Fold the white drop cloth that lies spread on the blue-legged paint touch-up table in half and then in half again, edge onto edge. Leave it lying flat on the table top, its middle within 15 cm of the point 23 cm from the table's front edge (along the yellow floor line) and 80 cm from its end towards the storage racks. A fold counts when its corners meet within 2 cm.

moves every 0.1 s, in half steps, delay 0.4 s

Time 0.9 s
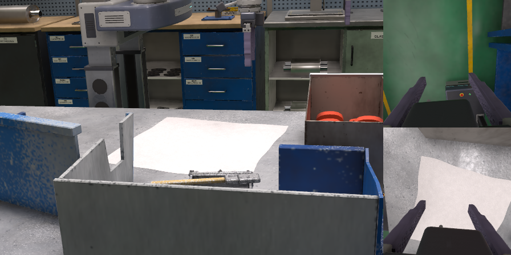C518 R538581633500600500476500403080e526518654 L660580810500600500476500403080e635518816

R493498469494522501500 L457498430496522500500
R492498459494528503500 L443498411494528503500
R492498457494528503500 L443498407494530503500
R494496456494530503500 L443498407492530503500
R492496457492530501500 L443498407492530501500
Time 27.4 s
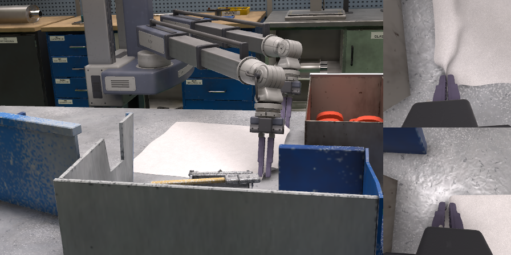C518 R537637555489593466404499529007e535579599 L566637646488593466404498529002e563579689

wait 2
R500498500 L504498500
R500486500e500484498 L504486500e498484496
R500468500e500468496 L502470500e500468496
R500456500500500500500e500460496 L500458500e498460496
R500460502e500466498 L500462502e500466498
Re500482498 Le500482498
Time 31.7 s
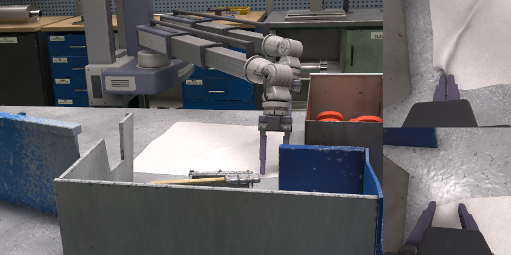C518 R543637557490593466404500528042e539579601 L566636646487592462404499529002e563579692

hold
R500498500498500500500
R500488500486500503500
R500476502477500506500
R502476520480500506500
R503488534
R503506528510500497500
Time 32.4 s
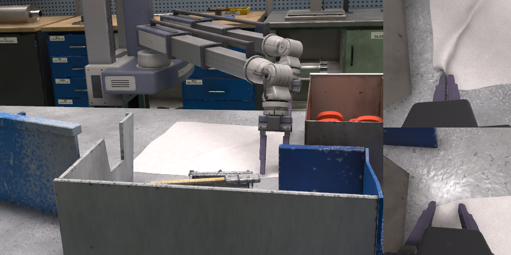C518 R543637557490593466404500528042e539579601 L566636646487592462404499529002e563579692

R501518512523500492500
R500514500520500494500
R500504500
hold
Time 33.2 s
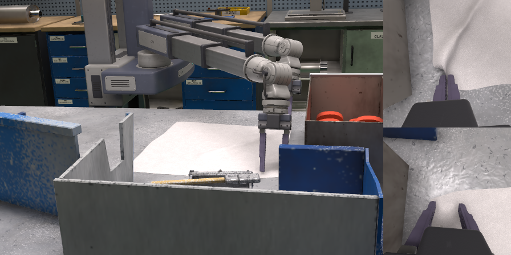C518 R544637561490593465404500528042e539579606 L566636646487592462404499529002e563579692

hold
R502500502500500500490
hold
hold
R502500502500500500492
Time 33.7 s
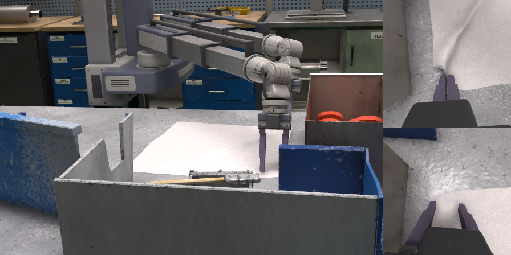C518 R543637561490593466404500528037e539579605 L566636646487592462404499529002e563579692

hold
hold
R500500502500500500490
R500500502500500500490
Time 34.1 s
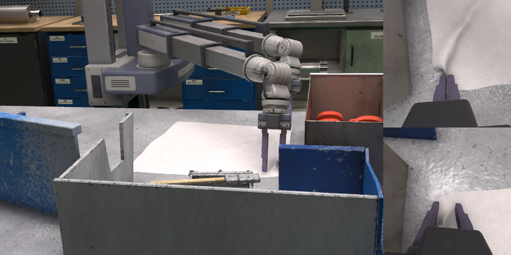C518 R543637561490593466404500528026e539579606 L566636646487592462404499529002e563579692

R502500500500500500495
hold
hold
hold
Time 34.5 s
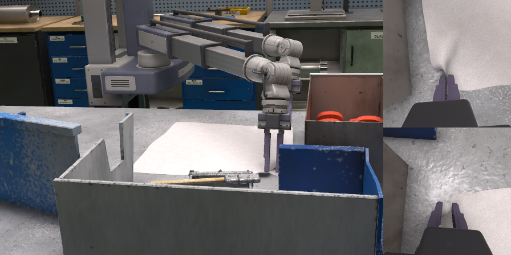C518 R543637562490593466404500528016e539579606 L566636646487592462404499529002e563579692

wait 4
R502500502500500500493
R502500502500500500493
hold
hold
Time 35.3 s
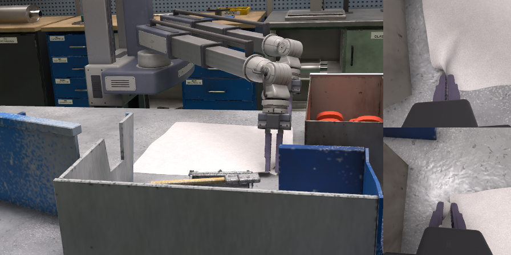C518 R543637561490593466404500528013e539579605 L566636646487592462404499529002e563579692

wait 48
R500498502497502488500 L502500500497500488500
R500496502494502477500 L502498500493500475500
R500492500491500469500 L498496500493500467500
R502490500491500467495 L498492502493498467500
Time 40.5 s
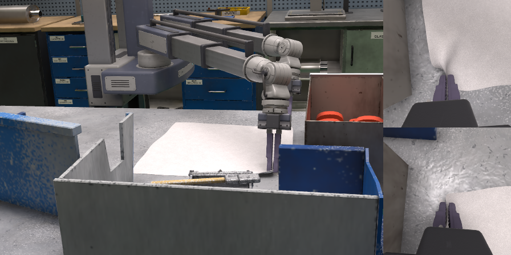C518 R543637561490593466404500528004e539579606 L566636646487592462404499529002e563579692

R500484502491500467500 L500488502493498467500
R500478502491500469500 L502482502493498467500
R500472502491500469500 L500476500493500467500
R500470502491498469500 L500474502495500466500
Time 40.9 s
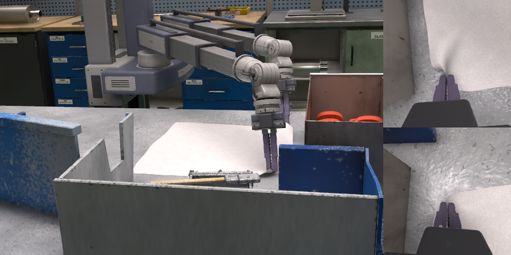C518 R543637561504592462406516529002e532579608 L566636645502591459406516529002e556579694

R500466502491498467500 L498472502495498466500
R498466502493500469500 L500470502495498468500
R500476502496500480500 L500478500496500480500
L500488502497500492500
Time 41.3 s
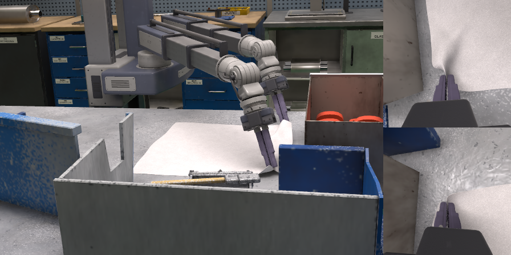C518 R544634561524587456411538527002e521579612 L567633645523586455412538527002e544579697

hold
L500496502
R500494502
hold
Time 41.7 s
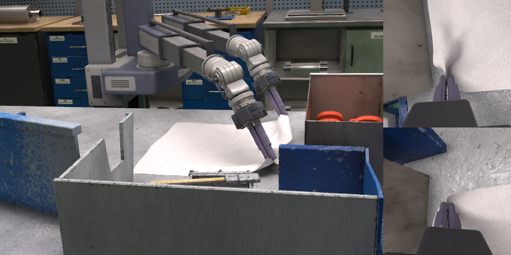C518 R543629561538580453419554525002e512579615 L566629645538580453419553526002e535579699

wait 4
R500480500495500486500 L500482504497500486500
R500464498491500475500 L501466506493500473500
R496452496491500467500 L499452506491500467500
R498448496490500465500 L501448506491500467500
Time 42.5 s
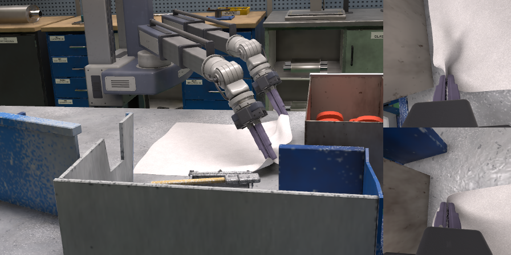C518 R543629561538580453419554525002e512579615 L566629645538580453419554525002e534579699

R498444496490500465500 L505446506491500467500
R500442498490500465500 L503444506490500465500
R500438496491500467500 L503440506490500465500
R500436496489500467500 L503438508489498467500
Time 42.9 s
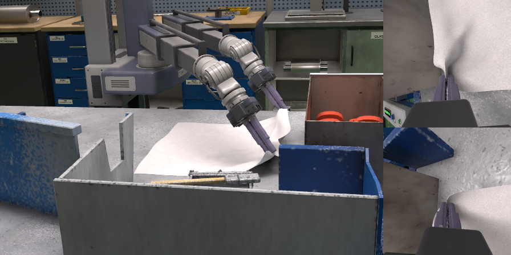C518 R543623561551570450429567522002e506579616 L566623646551570450430567523002e528579701

R500434496489500467500 L503436508489500467500
R498432496490500465500 L501432508490500465500
R500430496490500465500 L503430508490500465500
R499430494491500467500 L503432508491500467500
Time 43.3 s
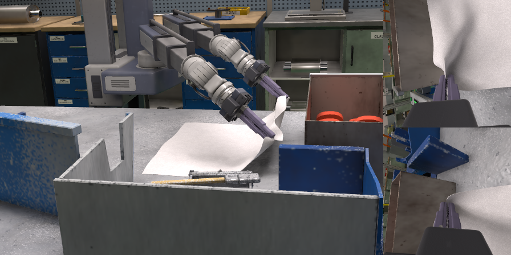C518 R543612560565553446447583518002e497579618 L567612647565553446447583518002e521579705

R498438496491500471500 L501438508491500471500
R498448496492500479500 L501450506492500479500
R498468498495500486500 L501470506495500486500
R500484500 L502486504
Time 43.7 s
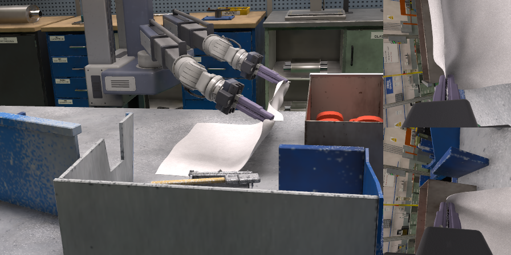C518 R543600559575533443468594512002e491579619 L567600648575533443468594513002e515579708

hold
R502496500
hold
hold
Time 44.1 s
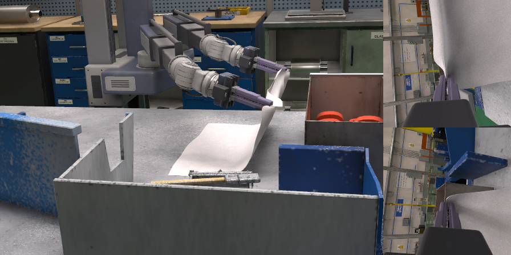C518 R542592558579521442480598508002e488579619 L567592649579521442481598509002e513579710

R465506495501502506500 L472508499501500506500
R431518493503502510500 L441520496503502510500
R412534503506502518500 L422534504506502518500
R417546514507502525500 L421548518507500525500
R422558522507502531500 L424558526509500531500
R424564522510500535500 L422564528511500533500
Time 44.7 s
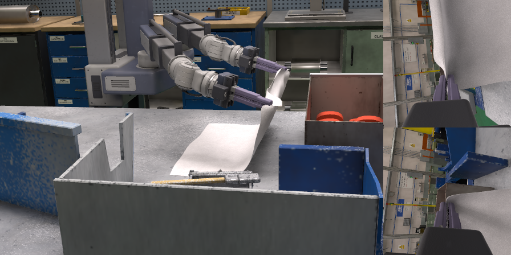C518 R541592558579521442480598508002e487579619 L566592648578521441480598509002e511579710

R422568522512500537500 L424568526512500537500
R426568521512500539500 L426570525512500539500
R428566521512502539500 L432568523512500539500
R434562519512502539500 L434562523512500539500
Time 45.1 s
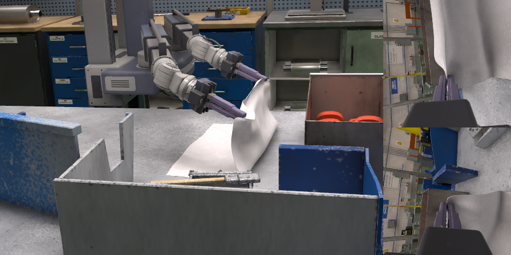C518 R524601560574535442466593512002e475579621 L550601650574535442466593513002e500579711

R443550516510502535500 L444552520509500533500
R455538513507500527500 L457540516509500527500
R473522507506500518500 L477522510506500516500
L492510505503500508500
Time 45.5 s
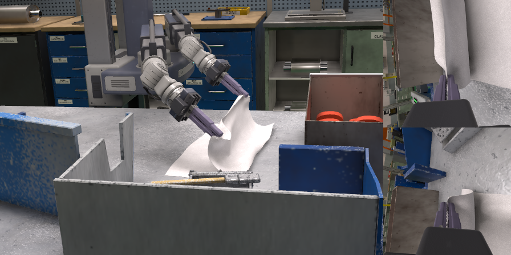C518 R509614564563556446444581518002e468579623 L535614654562556445444581519002e494579714

hold
hold
hold
hold
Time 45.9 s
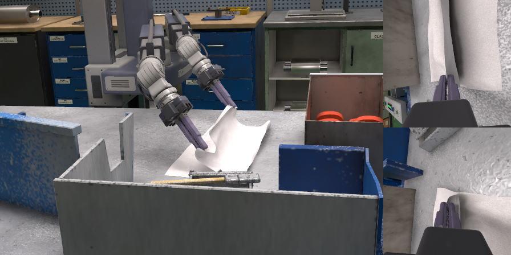C518 R500622566552568449431569522002e467579624 L526622657551569449431569523002e492579714

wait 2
R506476495495506488500 L518478494495504486500
R513456489489508475500 L537456484491508473500
R521442486489510467500 L550442479489508467500
R528438481488508465500 L556438476488508465500
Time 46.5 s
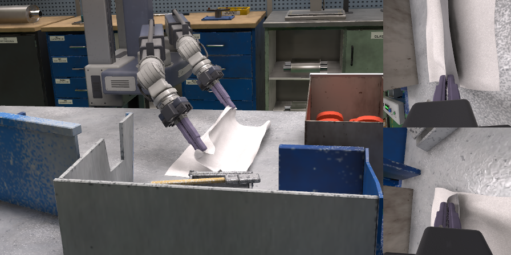C518 R500623566551569449430568523002e467579623 L526623657551570449430568523002e492579714

R538436480488506465500 L560436476488506465500
R546436479487504467500 L564436476489504467500
R558438478487502471500 L568438475487502469500
R566442475489500473500 L568442477489500473500
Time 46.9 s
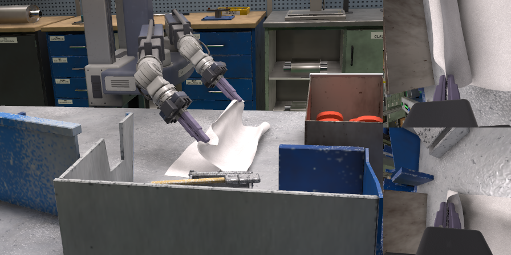C518 R503615564559557443444580522002e465579625 L533615653559557443444580522002e493579714

R572448475490500477500 L570448479489500475500
R572452475492500479500 L572452477492500479500
R574458475492500483500 L576458476492500483500
R570466477495500486500 L570466477495500486500
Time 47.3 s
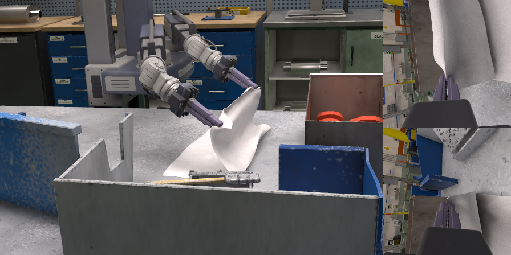C518 R513604560568539438463591516002e468579624 L546604648568539438463591517002e499579712

R535488488498500496500 L537488490498500496500
R494508505503500506500 L496510504503500506500
R457528516506500516500 L460528518506500516500
R440540524508500521500 L442540526508500521500
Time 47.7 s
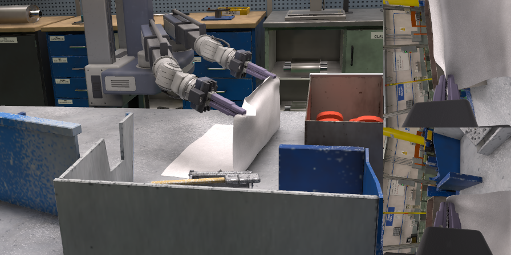C518 R527596554573526437475596512002e477579620 L560596643572527436475596513002e508579708

R434550525509500527500 L434550527509500527500
R432554525511500531500 L434556527511498529500
R434558525511502533500 L436560526513500531500
R434560525514502535500 L436560526513500533500
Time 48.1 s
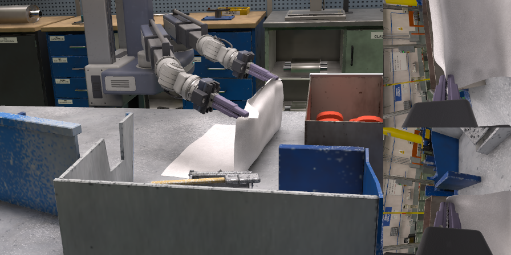C518 R525599555571531437470595513002e479579619 L558599644571532437470594514002e510579708

R436560524514500535500 L438558526512500535500
R438556522514500535500 L440556524512500535500
R448548519511500531500 L448548521511500531500
R459536516509500527500 L459536516511500525500
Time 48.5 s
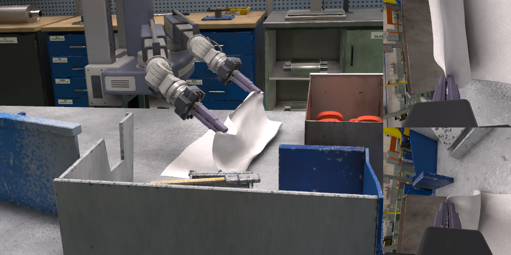C518 R512610560563549440452586520002e472579623 L544610649563550440452585521002e502579711

R477520508 L479520510
L492506505503500506500
R498500502
L502498502
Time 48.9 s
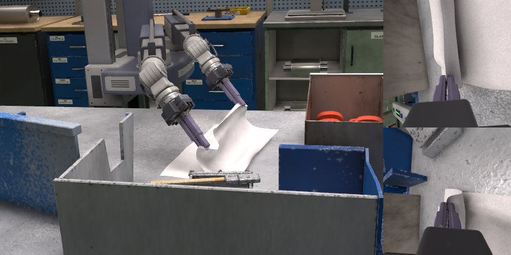C518 R501620564551566445435572526002e468579624 L533620653550566444435571527002e499579713

hold
hold
R478496504500504500500 L490498501500504500500
R455498509500508502500 L478500502500508502500
R441506514503508508500 L466506505503508508500
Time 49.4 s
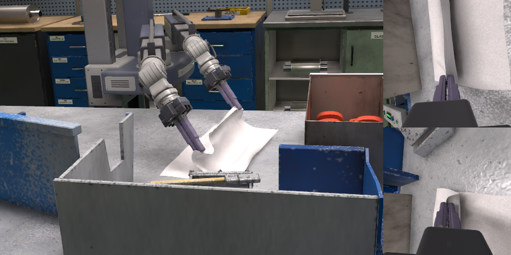C518 R499623565548569446432568527002e468579624 L531622653547570446432568528002e498579713

R445516516506506516500 L463516510505506514500
R459526514508504523500 L465526514508502521500
R469530511511502527500 L469532515511500527500
R477532510511500529500 L477534512513500531500
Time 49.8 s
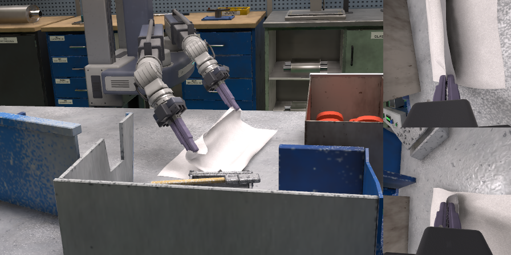C518 R493623566545570445432567530002e465579625 L528623653545570445433567530002e497579713

R481528510513500531500 L481532510513500531500
R487522507511500527500 L487524507511500527500
R490514505508500521500 L491516507508500521500
R494506503505500512500
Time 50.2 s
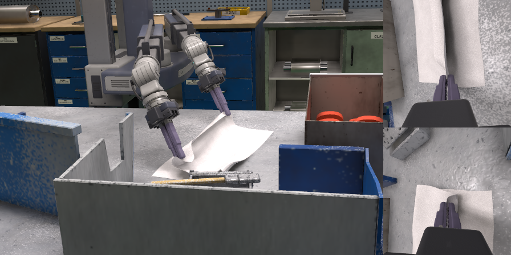C518 R485629568533579448424554535002e463579626 L521628656533579448424554535002e497579713

L498502504
L500498502
hold
hold
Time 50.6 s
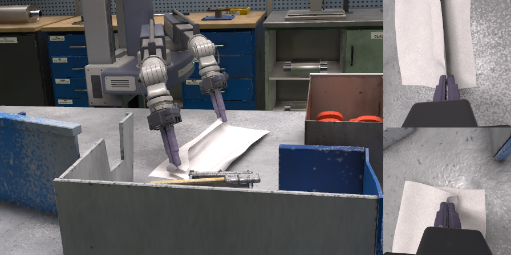C518 R482633570519587454416538538002e468579624 L518633657519587454416538538002e502579711

hold
R500496500500500500540 L500498502500502500540
R500496500500500500540 L500498502500502500540
R500496502498500500540 L502498502500500500540
R500496502498500502540 L502498502500498500540
R502496502500500502540 L500498502500500502539
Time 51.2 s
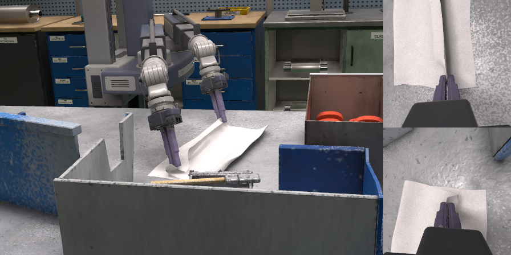C518 R482634569519587455415538538002e469579623 L518633657518587454416538538002e503579710

R502496500500500500535
L500496502500500500500
hold
L500496500
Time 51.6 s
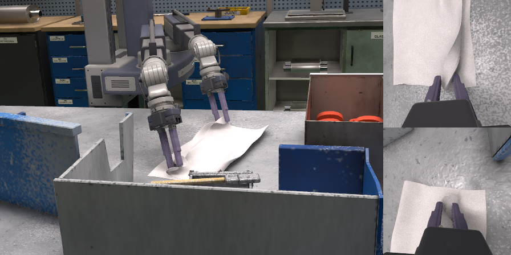C518 R482634569518587454415537538021e469579624 L518634657519587454416538538026e503579710

hold
hold
hold
hold
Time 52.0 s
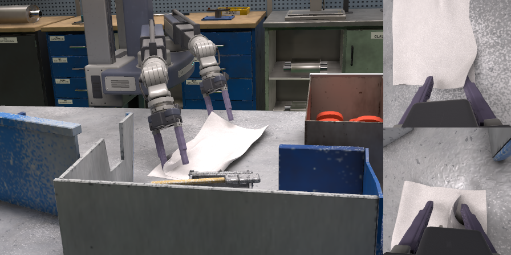C518 R482634569518587454415538538052e469579623 L518634657518587454416538538052e503579711

L502496502
R502496504 L504496502
hold
hold
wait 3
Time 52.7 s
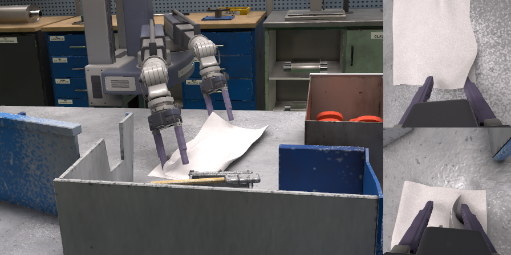C518 R482634569518587454415538538052e469579623 L518634657518587454416538538052e503579710

R500494502
R500484502e500488498 L500486502e500488498
R500468502e500472498 L500470502e500472498
R502452500e500458498 L500454502e500458500
R502448502e500454498 L502450502e500454498
R502456502e500460498 L502456502e500460498
R500472502e500476498 L502472502e500476498
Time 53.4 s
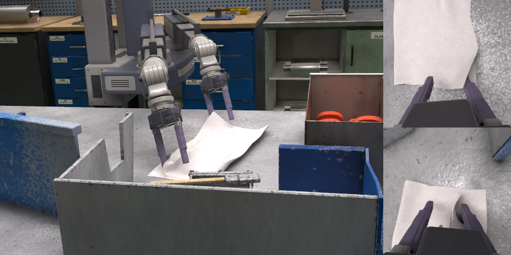C518 R482632570518587454415538538052e469578624 L519632657518587454416538538052e503578710

hold
L500498500
hold
hold
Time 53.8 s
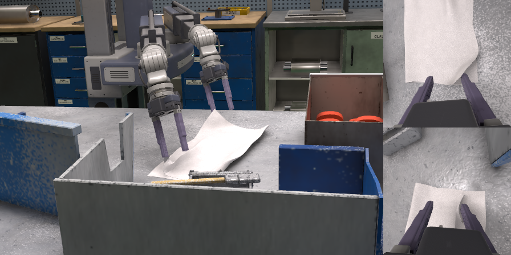C518 R482624570518587454415538538052e469570624 L519624657518587454416538538052e503570710

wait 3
R504500498501502512486 L531500485499502512500
R505504493502504524473 L559502466499504526503
R509506491503506530500 L578502456499506534500
R507502491503506530460 L576498456499506534504
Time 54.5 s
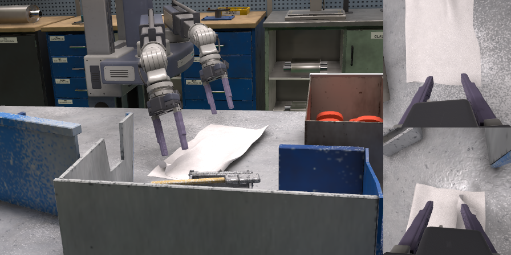C518 R482624570518587454415538538052e469569624 L519624657518587455416538539052e503569710

R505498493503506532460 L574494456499506532500
R505494493503506532460 L572490457497506532505
R505492493503506528465 L568486459497506530500
R505490493502506524500 L559484466499506526500
